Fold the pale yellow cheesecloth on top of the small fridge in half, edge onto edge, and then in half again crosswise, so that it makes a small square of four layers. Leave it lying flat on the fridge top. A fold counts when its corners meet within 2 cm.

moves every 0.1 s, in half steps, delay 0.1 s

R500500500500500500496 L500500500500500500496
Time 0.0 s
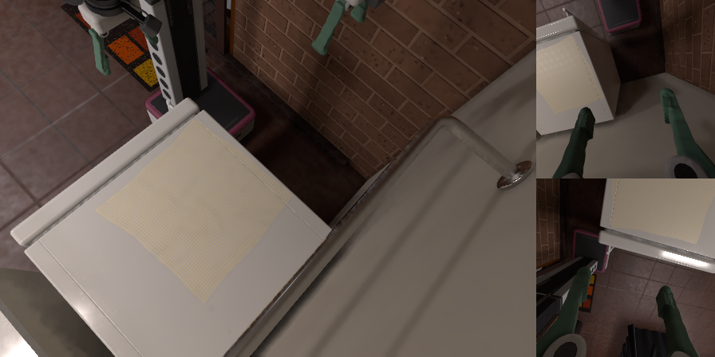C570 R451639363500600500431500428100e398557363 L550614364500600500569500572100e547575422

R503498484496502500500 L498500498498498502500
R510496458488504497491 L492500494496494502491
R515492439482506495500 L490500492496490504500
R515488431480508495487 L487500489496488506488
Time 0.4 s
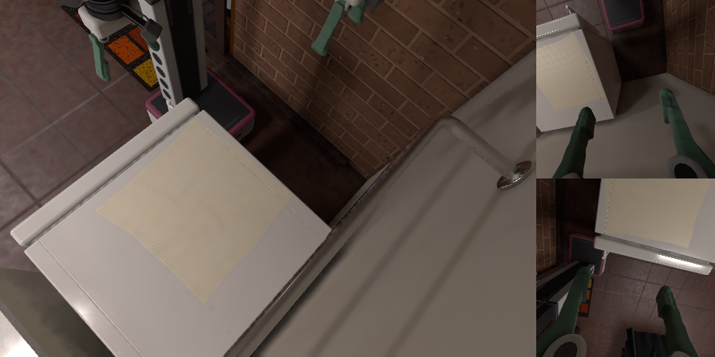C570 R453639357502600494429497429098e397560363 L549614363499600498567502574095e547575422

R514484427480510495500 L487500487494486506500
R512480422478512493494 L485502487494486506496
R512476421476512493500 L485502487494484506500
R512472421476514495495 L485500487492484508495
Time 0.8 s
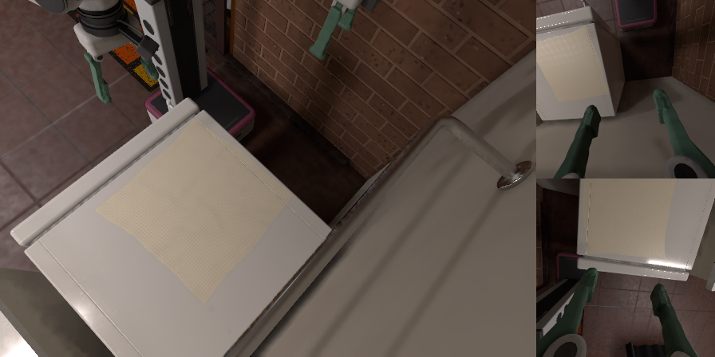C570 R455635340505598478424490436081e398561362 L546614360495600493558508581082e547576421

R510468418476516493500 L483498485492484508500
R506464414474518493495 L481498485494482508495
R502462414476518493500 L479498485494482510500
R500462414476520491495 L479498485493482512495
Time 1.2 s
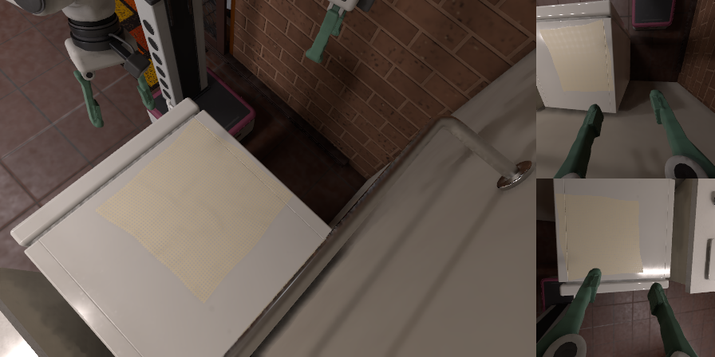C570 R457627321506592461416484449073e398565361 L542614357490599487546516587073e546577421

R498462414478522491500 L479496485493480512500
R496460418480524491495 L479496483493480514495
R492458423480526491500 L479496481493480514500
R492458427482526491495 L479494483493478514495
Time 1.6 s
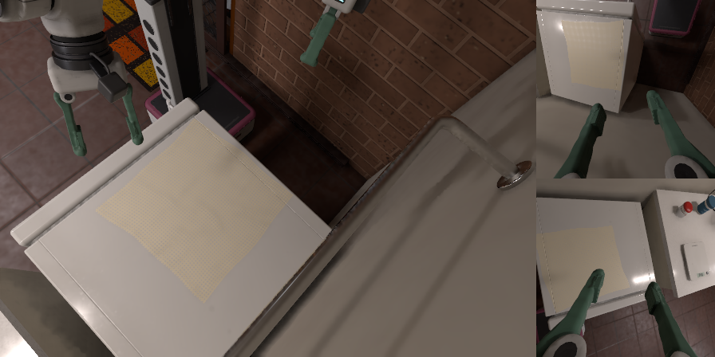C570 R456619303504585447407483467064e400570358 L537613353484597480530524592064e545578421

R489458431484526491500 L477492485493478516500
R487460437486526491495 L477492485495478516495
R487462441488528491500 L477494485495478516500
R487466445491528490500 L477494485495478518500
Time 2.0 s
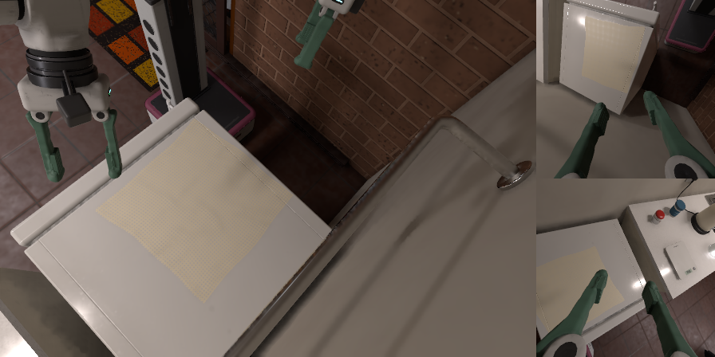C570 R453610288498579439402488488055e405575355 L532611349477593473511530595055e544579421

R487472449493528490500 L477492485497478518500
R486476455495526490500 L475490485497478518500
R490480461499526490500 L475488485497478518500
R494482468501526490500 L475488487499480520500
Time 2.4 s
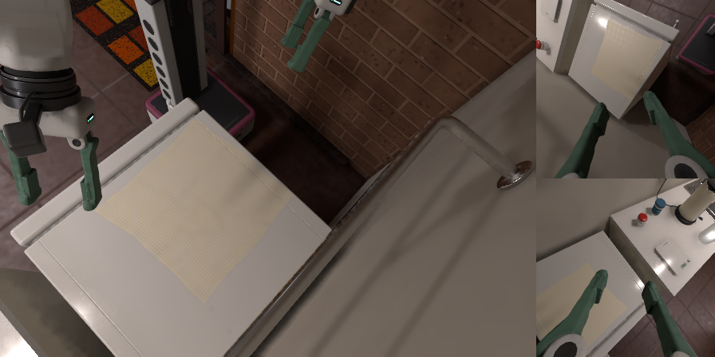C570 R450604277491578438400496509055e412578351 L526610345470589466490533594055e543581421

R495486476502524490500 L477488487499480520500
R497488480504522492500 L481488489499480520500
R501490484506522492500 L481488489499480520500
R506494490508520492500 L479486489499480520500
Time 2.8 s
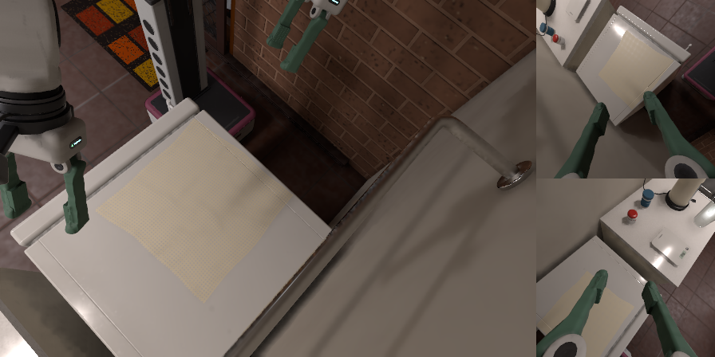C570 R449601272486581443404503527055e421579347 L521607343463584460470530591055e542582421

R510496495508518492500 L479486489501480520500
R510496497508518492500 L481486489501482520500
R514498499510516495500 L483486489501484520500
R518498503512514495500 L483488489501484520500
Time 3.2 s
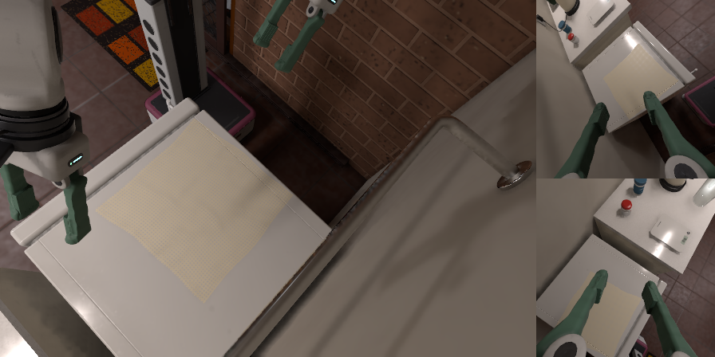C570 R451600270484586451409506541055e429577344 L517604340456578455453523585055e541583420

R520498507512512495500 L485488489501484520500
R522498509510510497500 L486488491503484518500
R521496511510510497500 L486488493503486518500
R521496515512510497500 L486488493501488516500
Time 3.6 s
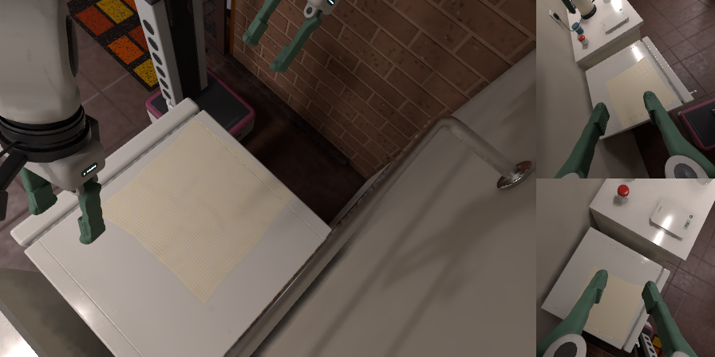C570 R456600272483591462413505550055e439573342 L513601337451571450439512578055e540584420

R521496515512508499500 L486488493501488516500
R521496515510506499500 L488490495503488516500
R521496515510504499500 L490490496503490514500
R519494515510504501500 L490490496501492512500
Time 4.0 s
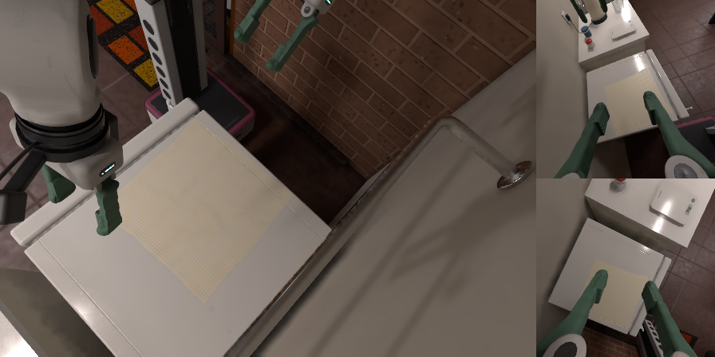C570 R461600275483594470416502554055e444570341 L510599336447567447432504573055e540585420

R513494511 L494492498502494508500
L498496500
hold
hold
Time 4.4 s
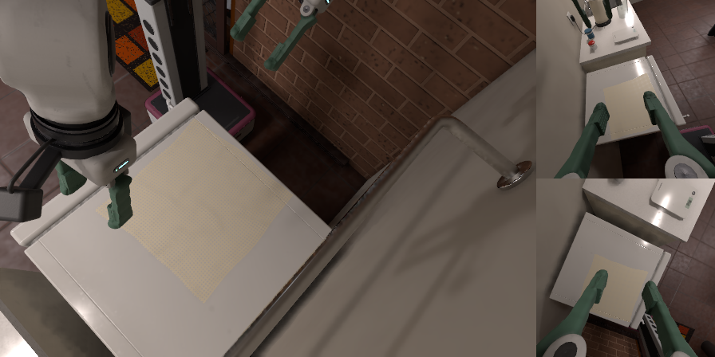C570 R463599276482595474417500555055e448568341 L509597335446565446429500571055e539585420

hold
hold
R500502500 L502502500
R500510500e500506500 L502510500e500508500
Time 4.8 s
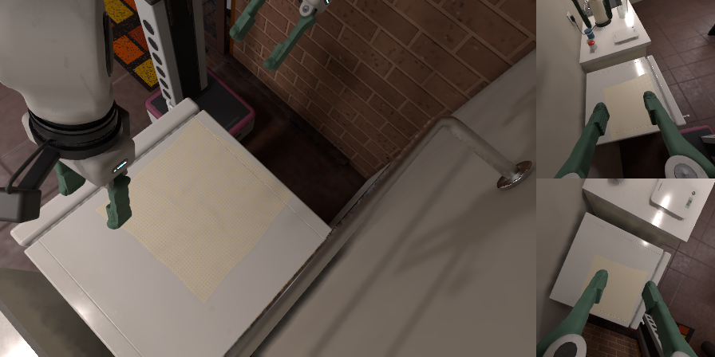C570 R463599276482595474417500555055e448568341 L509597335446565446429500571055e539585420

R500518502e502516500 L500518500e500520500
R500526502e502526500 L498526500e500530500
R500534500e500534500 L500534500e500536500
R500542500e500538500 L500542500e500542500
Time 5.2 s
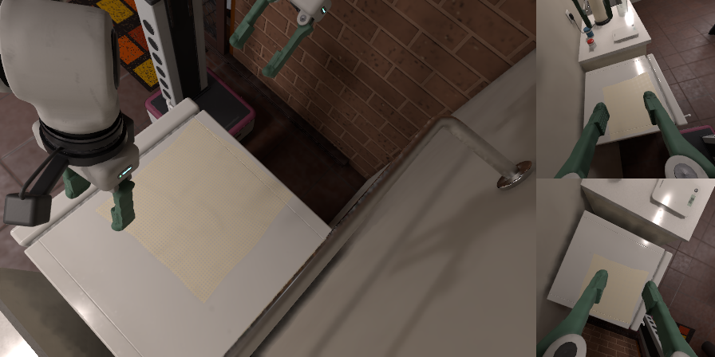C570 R463604276482595474417500555055e448572341 L509602335446565446429500571055e539589420

R500550500e498546500 L500550500e500548502
R500548500e498544500 L500546500e500546502
R500540502e500538500 L500540502e500540500
R500534502e500534500 L500534502e500536500
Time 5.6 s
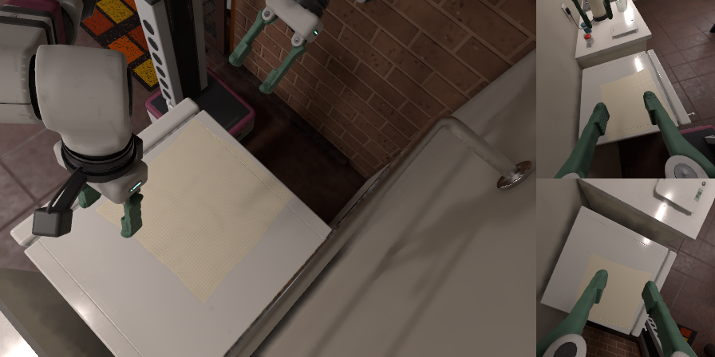C570 R463614276482595474417500555055e447582341 L509613335446565446429500571055e539599420

R500534502e500534500 L500536502e500536500
R500532502e502532500 L500532502e502534500
R500534500e502534500 L500534500e502536500
R500540500e502538500 L502540500e502540500
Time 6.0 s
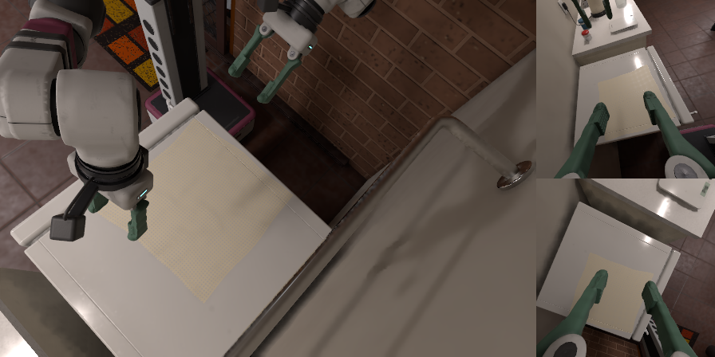C570 R463622276482595474417500555055e447590341 L509621335446565446429500571055e539607421

R500540500e500538500 L502540500e500540500
R502536500e500536500 L500536500e500538500
R500536502e502536500 L500536500e500538500
R500540502e500540500 L500540502e500540500
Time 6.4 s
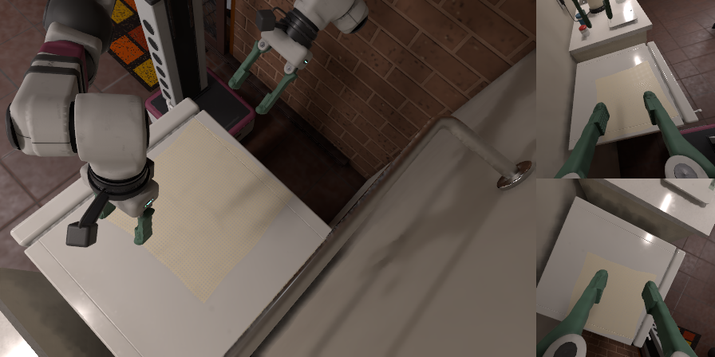C570 R463631276482595474417500555055e447598341 L509630335446565446429500571055e539615420

R500538502e500538500 L500538502e500540500
R500536500e502536500 L500536500e500538500
R500538500e502538500 L500538500e500540500
R500540502e500540500 L500540500e500542500
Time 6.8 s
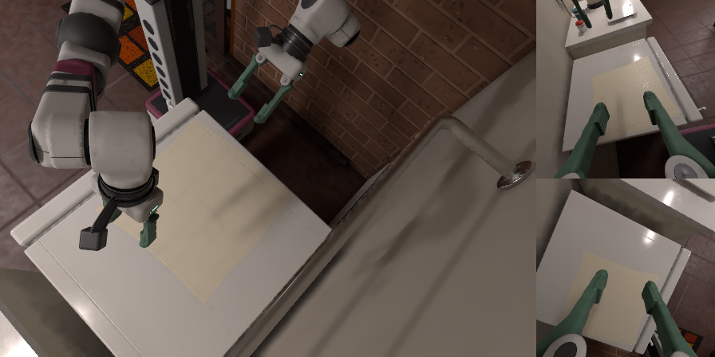C570 R463640276482595474417500555055e447607341 L509638335446565446429500571055e539624420

R500540502e500540500 L500540500e500542500
R500542500e500540500 L500542502e500542500
R500540500e500538500 L500540502e500540500
R500536502e500536500 L500536500e500538500
